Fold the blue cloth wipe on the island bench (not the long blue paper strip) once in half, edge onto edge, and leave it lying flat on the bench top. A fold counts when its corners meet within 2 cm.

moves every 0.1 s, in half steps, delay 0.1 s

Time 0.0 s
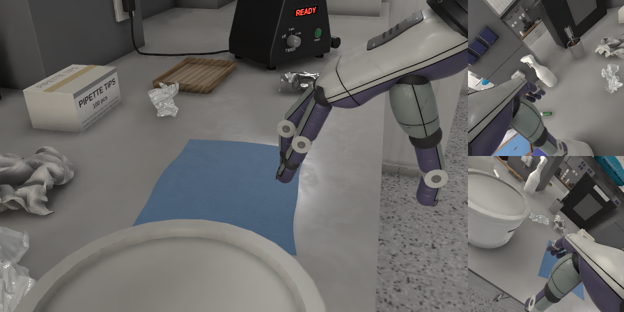C529 R523546323500600500405500532093t515490622i521603619m504605623r487605619l472601598e605443302 L441524269500600500595500469093t515510622i521397619m504395623r487394619l472398598e461499181

hold
R499502506500506500500t500504500i500497501m500496500r500496500l500498501
R496506517500514500500t500507500i500494502m500493500r500493500l500495503
R492510529500522502500t500510500i500491503m500490500r500490500l500493504 L502498500
R489514538502528502500t500511500i500490503m500489500r500489500l500494503
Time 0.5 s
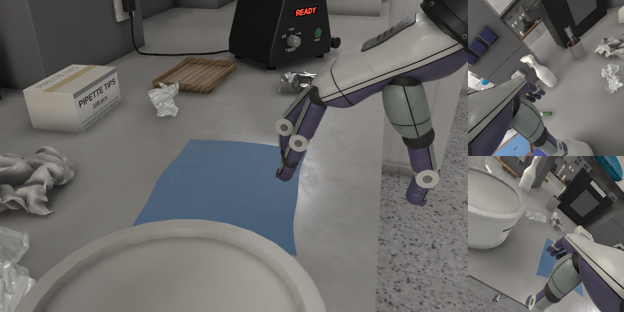C529 R522547327499600500409500541087t515497622i521598621m504599623r488599620l472597601e610451308 L441524269500600500595500468093t515510622i521397619m504395623r487394619l472398598e461499181

R488514542502532502500t500511500i500489502m500489500r500489500l501493503
R488514544502532502500t500511500i500489501m500489500r500489500l501492503
R488516542502532502500t500510500i500489501m500489500r500489500l501491503 L500500500
R488516542502532502500t500508500i500490500m500488500r500489500l500491503
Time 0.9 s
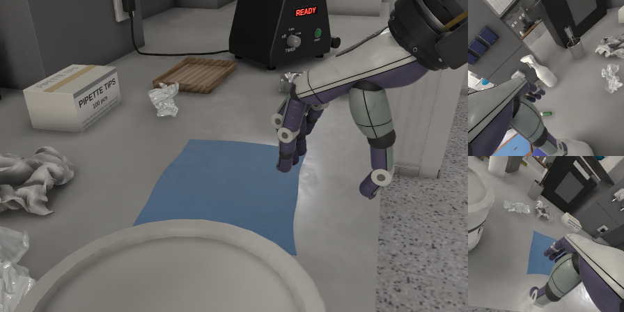C529 R519551337498600501422498562060t515510622i521584623m504585623r488585620l472588605e611462316 L441524269500600500595500468093t515510622i521397619m504395623r487394619l472398598e461499181

R488514542502532502500t500506500i500489500m500488500r500489500l500491502
R488514544502532502500t500505500i500490500m500489500r500489500l500491502
R489514538502530502500t500505500i500495500m500495500r500495500l500491502
R492512529502524502500t500507500i500495500m500496500r500496500l500493501
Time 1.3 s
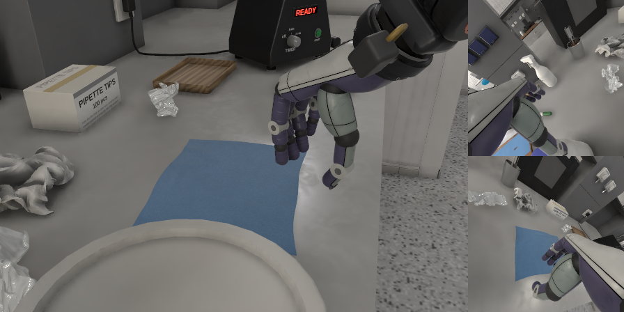C529 R517554346498600503439496579041t515517622i521573623m504572623r488572620l472577607e608471323 L441524269500600500595500468093t515510622i521397619m504395623r487394619l472398598e461499181

R495506519502514500500t500508500
Rt500500499i500496499m500497499
R500500500t501512497i500491499m500495499
Rt500502500i500501500m500499500
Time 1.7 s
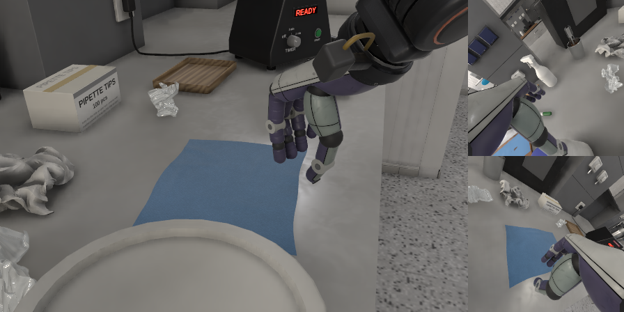C529 R516555349498600504444496583031t515523621i521568622m504569622r488571620l472572608e606474325 L441524269500600500595500468093t515510622i521397619m504395623r487394619l472398598e461499181

Rt500507499i500499500m500499500
R493520493t499498501i500505500m500503500
R484554484500502500500i500502500m500502500
R481578483
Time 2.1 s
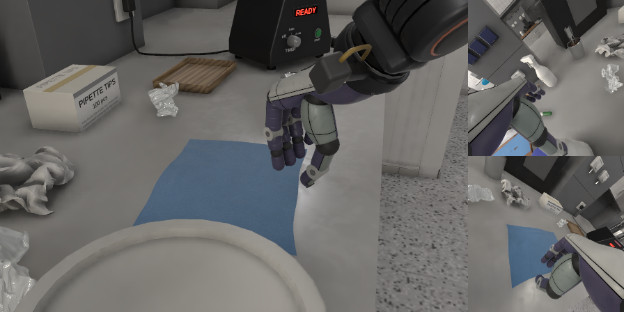C529 R514561347498600504444496583028t515527621i521569622m504570622r488571620l472572608e604479328 L441524269500600500595500468093t515510622i521397619m504395623r487394619l472398598e461499181

R484582488
R493566491
R497544494
R500526498
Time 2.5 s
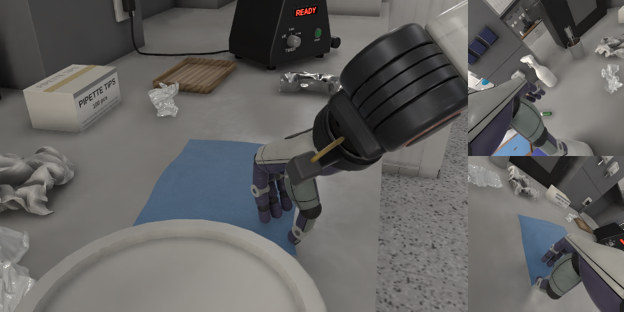C529 R512576345498600504445496583030t515526622i521570623m504570622r488571620l472572608e600492333 L441524269500600500595500468093t515510622i521397619m504395623r487394619l472398598e461499181

R502518500
R502512500
hold
hold
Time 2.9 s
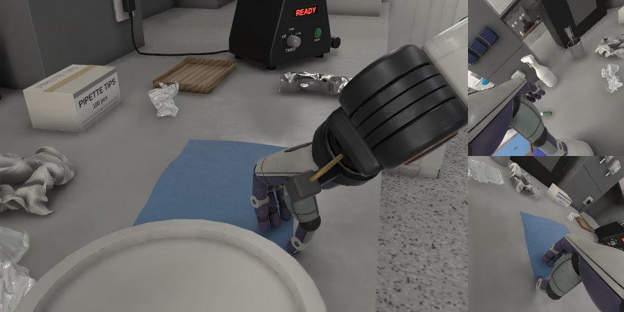C529 R512577345498600503445496583029t515526621i521570623m504570622r488571620l472572608e600493333 L441524269500600500595500468093t515510622i521397619m504395623r487394619l472398598e461499181

Rt501498501
hold
R502508502
R500506502t501497501i500502500r500498500l500499500
R500504502t500501501i500499500m500497500r500495500l500496500
R499506504t500503501i500498500m500496500r500494500l500495500
R497506507r500494500l500495500
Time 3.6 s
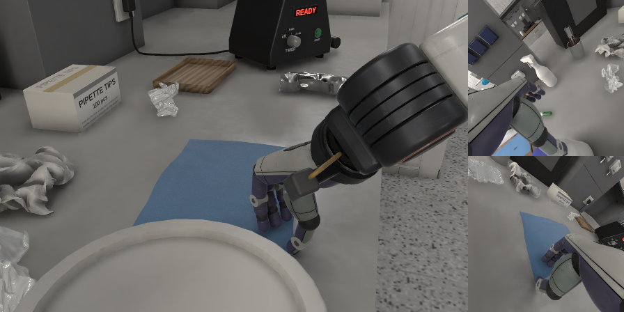C529 R511577345498600503445496583030t515524622i521570623m504568623r488567620l472569608e600493333 L441524269500600500595500468093t515510622i521397619m504395623r487394619l472398598e461499181

R497506507t500505500i500497500m500496500r500494500l500495500
R499508506t501506499m500496500r500494500l500495500
R497508508t501506499i500497500m500496500r500494500l500495500 L500500502
R497508508t501506500i500497500m500496500r500494500l500495500
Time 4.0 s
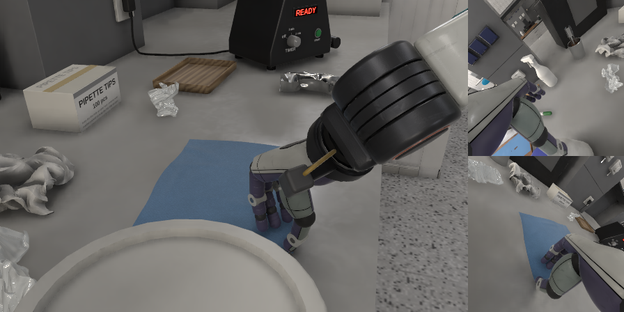C529 R510577346498600503445496583023t514527622i521567623m504563623r488560620l472563608e599494333 L441524269500600500595500469093t515510622i521397619m504395623r487394619l472398598e461499181

R497506508m500496500r500494500l500495500
R499506508i500497500m500496500r500494500l500495500
R497506507t500505500i500497500m500496500r500494500l500495499
Rt500506500i500497500m500496500r500494499l501495499
